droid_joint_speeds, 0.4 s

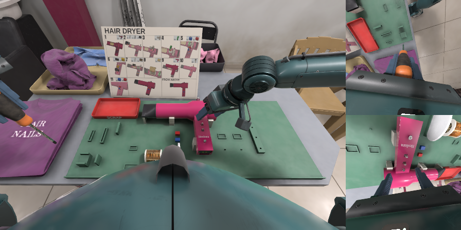R joints 102 49 -113 125 80 -54 58, 409 -120 126, 22 29 -93, -36 91 20, 62. L joints 106 83 -77 130 110 -110 111, 295 330 285, 1 0 -100, -87 50 -1, 29. Torso joints 407. Base. Head 0 52. Camera 104 0 509, 62 0 -78, 0 -100 0

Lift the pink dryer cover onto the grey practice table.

[0.02, -0.42, 0.01, 0.01, -0.42, -0.46, 1.12, 0.43, -0.01, 0.01, 0.00, 0.01, -0.01, 0.01, -0.01, 1.00, 0.003, 0.000, 0.000, 0.000, 0.00, 0.00]
